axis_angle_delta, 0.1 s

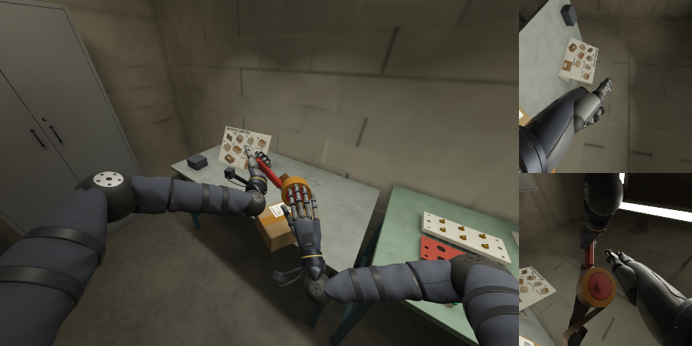R 557 -159 1085, 97 -13 -21, 23 21 95, 29, tips 55 104 75, 27 143 97, 5 153 102, -17 145 98, -39 120 89. L 700 -68 1258, 61 -60 52, -79 -44 43, 0, tips 65 -95 80, 22 -46 75, 5 -42 71, -12 -42 70, -29 -47 74. Base. Head -3 34. Camera 137 -6 1534, 83 -4 -56, -5 -100 0

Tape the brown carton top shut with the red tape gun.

right position: 0.1 0.0 0.0; rotation: -0.55 0.73 -0.40 0.1; gripper: 3.0; thumb: 0.0 0.0 0.0; index: 0.0 0.0 0.0; middle: 0.0 0.0 0.0; ring: 0.0 0.0 0.0; little: -0.1 0.2 -0.3
left position: 0.1 0.0 0.0; rotation: -0.80 0.59 -0.14 0.7; thumb: -0.1 0.0 0.0; index: 0.0 0.0 -0.3; middle: 0.0 -0.1 -0.4; ring: 0.0 0.0 -0.4; little: 0.0 0.0 -0.1
base: 0.0 0.0 0.0
